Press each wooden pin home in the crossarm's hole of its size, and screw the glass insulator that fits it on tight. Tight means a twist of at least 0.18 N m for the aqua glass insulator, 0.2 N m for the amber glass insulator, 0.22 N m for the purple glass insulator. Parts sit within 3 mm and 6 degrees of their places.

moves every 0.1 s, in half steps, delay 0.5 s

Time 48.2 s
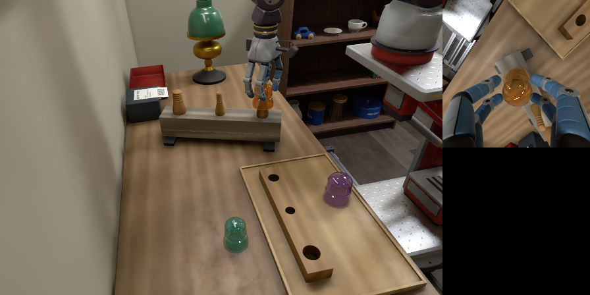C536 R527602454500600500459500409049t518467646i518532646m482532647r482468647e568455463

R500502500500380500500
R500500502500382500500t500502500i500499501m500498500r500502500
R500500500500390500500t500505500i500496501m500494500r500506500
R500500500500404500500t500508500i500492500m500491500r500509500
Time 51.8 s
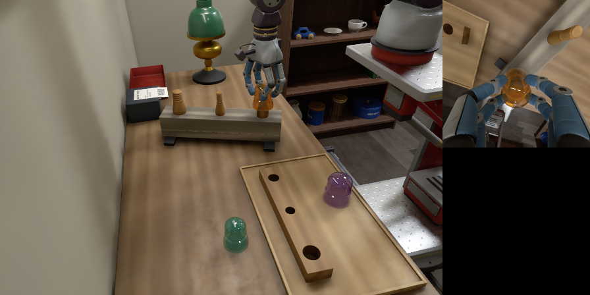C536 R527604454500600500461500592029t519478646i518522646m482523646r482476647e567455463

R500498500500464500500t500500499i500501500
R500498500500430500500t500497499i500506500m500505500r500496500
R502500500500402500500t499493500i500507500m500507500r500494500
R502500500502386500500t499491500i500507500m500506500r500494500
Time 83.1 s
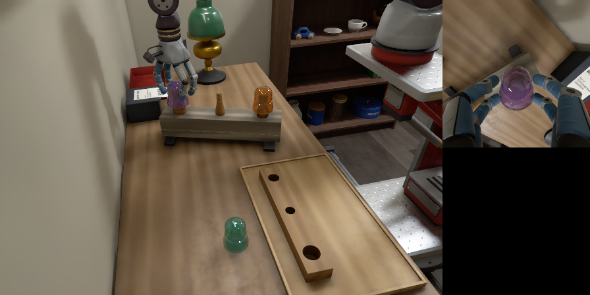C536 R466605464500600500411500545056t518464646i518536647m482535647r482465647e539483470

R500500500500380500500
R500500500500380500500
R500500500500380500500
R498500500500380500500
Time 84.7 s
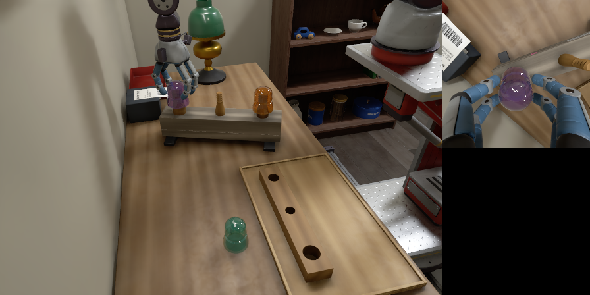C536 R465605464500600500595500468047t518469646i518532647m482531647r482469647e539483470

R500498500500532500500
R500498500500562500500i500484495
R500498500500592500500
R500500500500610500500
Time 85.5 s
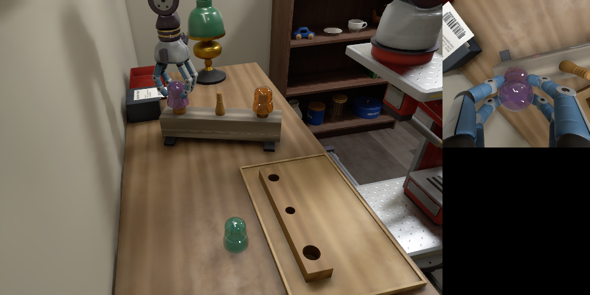C536 R465605464500600500587500451037t519473646i518526646m482527646r482472646e539483470

R500500502500620500500
R500500502500620500500
R500500502500620500500
R500502500500620500500
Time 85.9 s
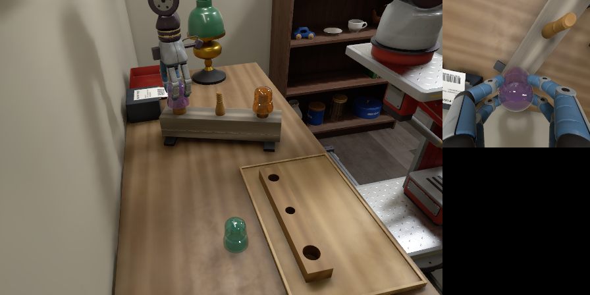C536 R465605464500600500524500403037t519473646i518526646m482527646r482472646e539483470

R500502500500620500500
R500500500500620500500
R500500500500620500500
R502500502500620500500
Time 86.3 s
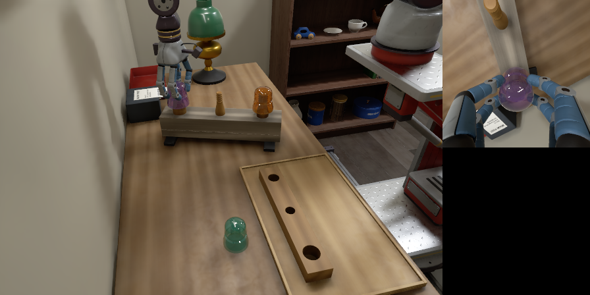C536 R465605464500600500444500417037t519474646i518526646m482527646r482473646e539483470

R502500502500620500500
R502500502498620500500
R502500500498620500500
R502500500500620500500
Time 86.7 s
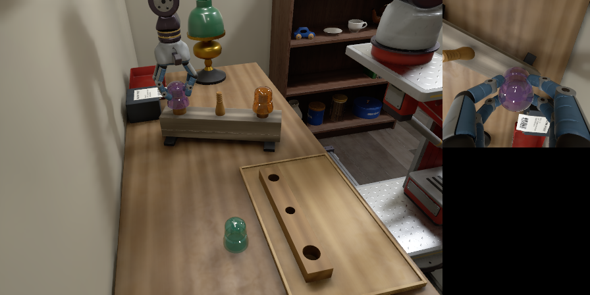C536 R465605464499600500401499486037t519474646i518526646m482527646r482473646e539484470

R502500500500620500500
R502500500500616500500t500508498i500487497m500486496r500514496
R504500501500604500500t500503499i500496499m500495499r500505499
R504500501500586500500t500499500i500501500m500501500r500499500
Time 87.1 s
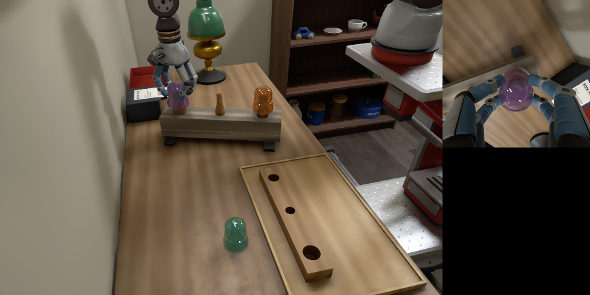C536 R465606464499600500423500564037t519474646i518526646m482527646r482473646e539484470

R502500500500554500500
Ri500501500m500501500
R500500498500480500500t500500499i500501500m500501500r500499500
R502500498500446500500t500498500i500503500m500503500r500497500
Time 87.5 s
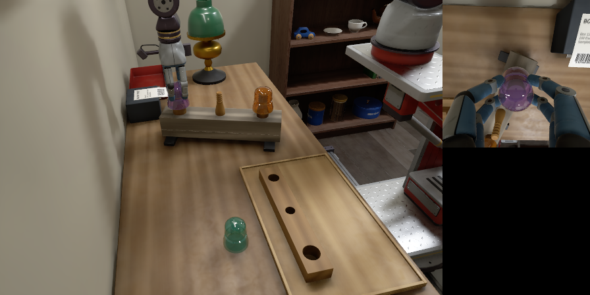C536 R465606464499600500495500600037t519473646i518526646m482527646r482472646e539484470

R502500500500414500500t500494500i500506500m500507500r500494500
R500500500500392500500t499493501i500507500r500495500
R498500500500382498500t499494501m500504500
R498500500500380498500t499498500i500502500
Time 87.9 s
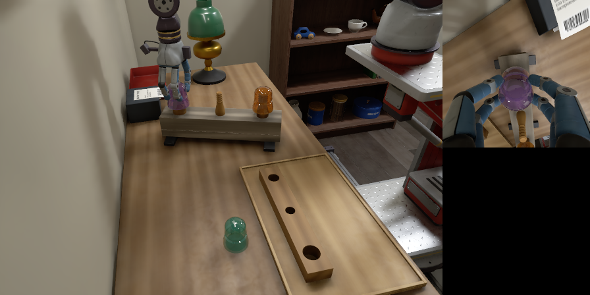C536 R465606464500600501525500597041t519471646i518528646m482529646r482471646e539484470

R500500500500380500500
R500498500500380500500t500501500
R500500500500382500500
R500502500500382500500
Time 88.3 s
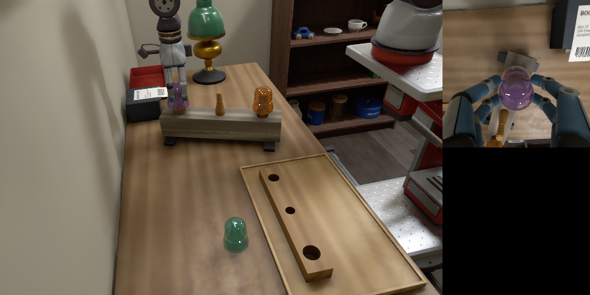C536 R465606464499600500464500593053t519465646i518534646m482534646r482466646e539484470

R500500502500380500500
R500500500500380500500
R500500500500380500500
R500502500500380500500
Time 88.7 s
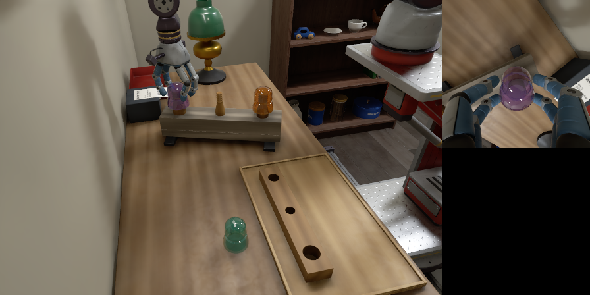C536 R465606464500600500406500535055t518465646i518536646m482535646r482465646e539484470

R500500500500380498500
R500500500500380498500
R500498500500380500500
R500498500500380500500
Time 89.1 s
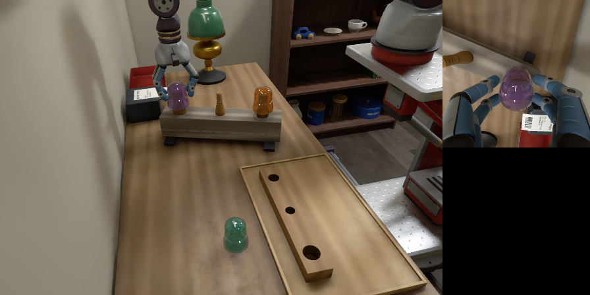C536 R465606464499600500411499455055t518465646i518536646m482535646r482465646e539484470

R498500498500380500500
R498500498500380500500
R500500500500382500500
R500498500500382500500t500501500i500499500m500499500r500501500
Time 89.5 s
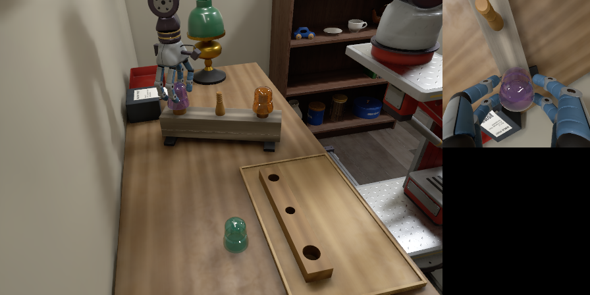C536 R465606464500600500474500403055t518465646i518536646m482535646r482465646e539484470

R500500500500390500500t500505500i500495500m500495500r500505500
R500500500500404500500t500508500i500492500m500492500r500508500
R500500502500440500500t500511500i500489500m500489500r500511500
R500500500500474500500t500502500i500497500m500497500r500503500
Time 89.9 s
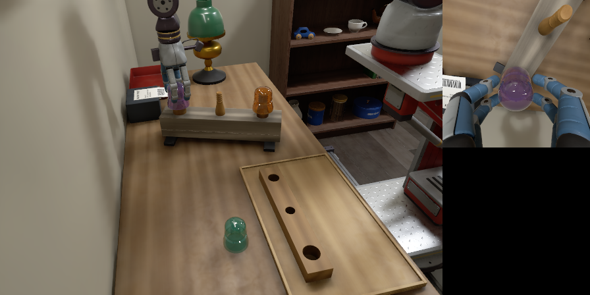C536 R465606464500600500555500416055t518465646i518536646m482535646r482465646e539484470

Rt500505498i500492498m500491498r500509498
Rt500510496i500485495m500484495r500516495
R500500500t500513496i500482495m500481494r500519494
R500500500500518500500t500519494i500474491m500473490r500527490
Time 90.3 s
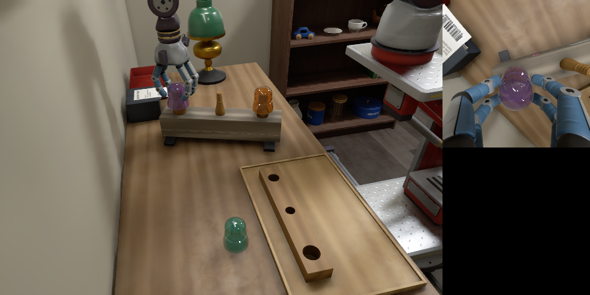C536 R465606464500600500596500473044t518470646i518531646m482530646r482470646e539484470

R500498500500546500500t500520493i500472489m500471488r500530488
R500500500500576500500t500521492i500472489m500470488
R500500500500596500500r500530488
R500500500500606500500t499520493
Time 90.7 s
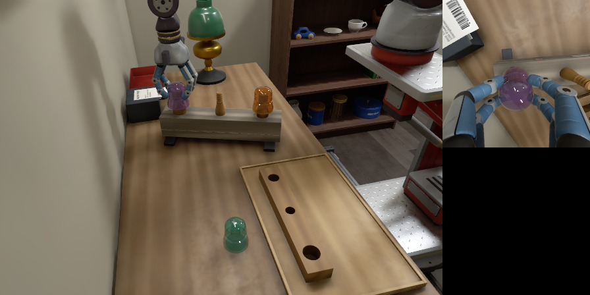C536 R465606464500600500598500478038t519473646i518527646m482527646r482473646e539484470

R500500500500608500500
R500500500500608500500
R502500500500608500500
R502500500500608500500
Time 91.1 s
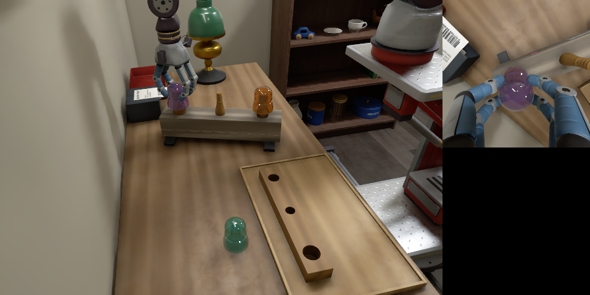C536 R465606464500600500578500437036t519474645i518526645m482526646r482474646e539484470

R500500500500608500500
R500500500500610500500
R500500500500610500500
R500500500500608500500
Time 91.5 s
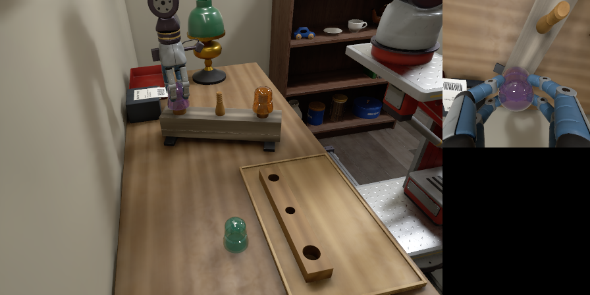C536 R465606464500600500513500401036t519474646i518526645m482526646r482474646e539484470

R500500500500608500500
R500500500500608500500
R500498500500608500500
R500498500500608500500
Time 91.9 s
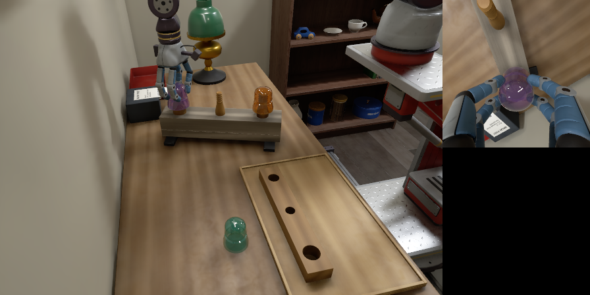C536 R465606464500600500441500419036t519474646i518526645m482526646r482474646e539484470

R500500500500610500500
R500500500500610500500
R500500500500608500500
R500500500500608500500
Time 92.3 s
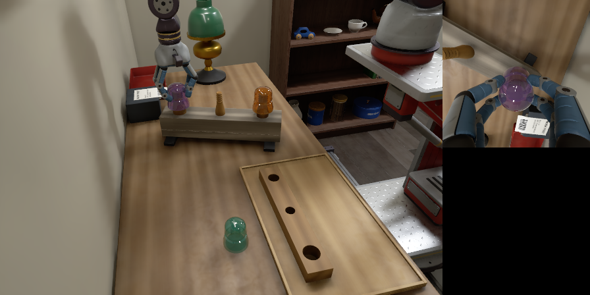C536 R465607464500600500402500481036t519474646i518526645m482526646r482474646e539484470

R500500500500608500500
R500500500500604500500
R500500500500596500500
R500500500500582500500
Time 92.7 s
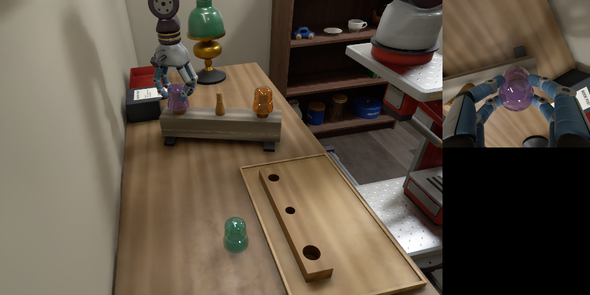C536 R465607464500600500416500554036t519474646i518526645m482526646r482474646e538484470

R502500500500568500500
R502500500500554500500
R502500500500542500500
R500500500500532500500
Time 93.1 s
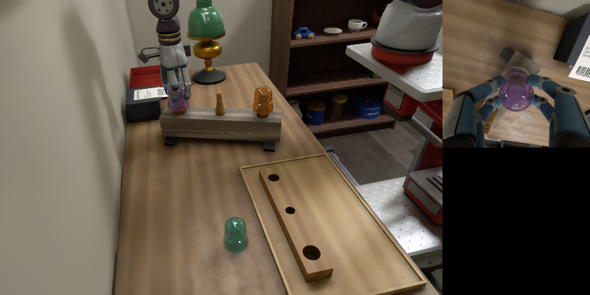C536 R465607464500600500473500596036t519474646i518526645m482526646r482474646e538485470

R500500500500526500500
R500500500500520500500
R500500500500512500500
R500500500500508500500
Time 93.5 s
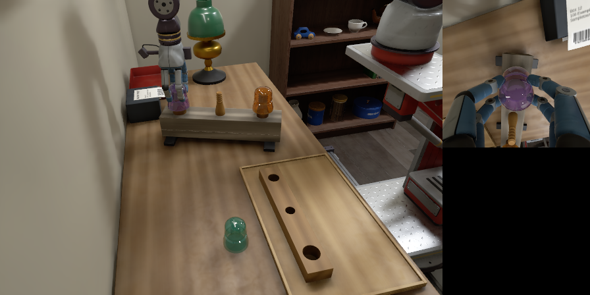C536 R465607464500600500512500599037t518474646i518526645m482526646r482474646e538484470

hold
R500498500500506500500
R500498500500506500500
R500498500500506500500
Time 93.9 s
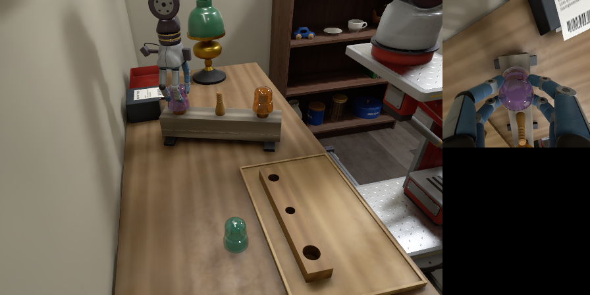C536 R465607464500600500525500597037t518474646i518526645m482526646r482474646e538485470

hold
hold
hold
hold
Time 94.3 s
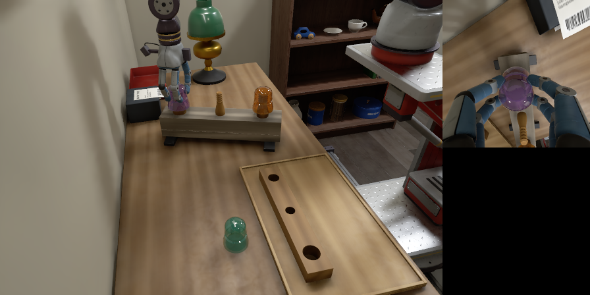C536 R465607464500600500528500596037t518474646i518526645m482526646r482474646e538485470

hold
hold
R500496502
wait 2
Rt500510497i500485496m500484495r500516495
Rt500501500i500499500m500499500r500501500
R500494502t500499500i500501500m500501500r500499500
hold
R500488500t500500499i500501500m500501500
R502478498500500500500m500499500
R502466500500492500500t500500499i500502500m500501500r500500499
R502460500500482500500
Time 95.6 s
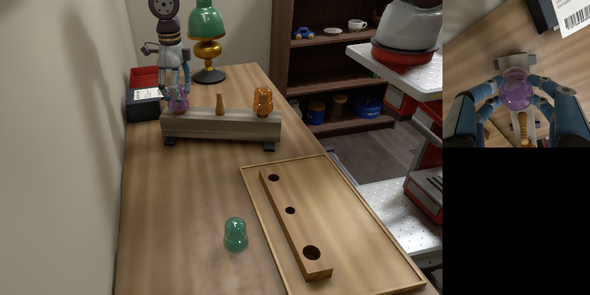C536 R465607464500600500528500596039t518472646i518527646m482527646r482472646e539484470

R501454494500464500500
R504452482500448500500t500499501m500502500r500499501
R513460461500438498500i500501500r500498501
R524474439500436498500t500498501m500502500
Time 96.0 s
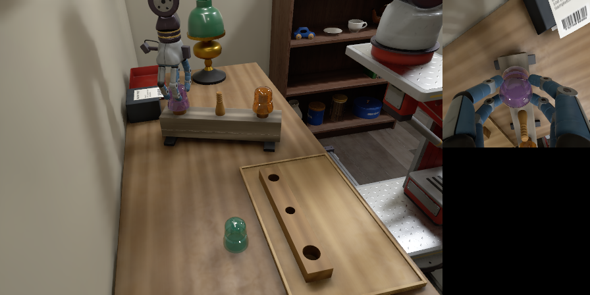C536 R465604464500600500529500596042t518470646i518529646m482528646r482471646e540482470

R532488413500434500500i500501501
R536496400500434500500
R539506392500434500500
R541514390500436500500
